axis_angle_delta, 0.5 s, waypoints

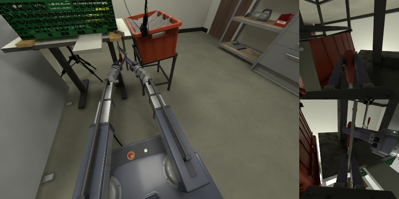R 851 -69 575, 87 44 23, -45 89 0, 6. L 935 -34 521, 91 -42 0, 42 91 0, 27. Camera 35 -23 978, 62 -19 -76, -29 -96 0

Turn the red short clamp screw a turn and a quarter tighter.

right position: -0.1 0.0 0.1; rotation: 0.02 -0.38 0.92 0.3; gripper: 0.0
left position: -0.2 0.1 0.0; rotation: 0.02 0.00 1.00 4.4; gripper: 4.3
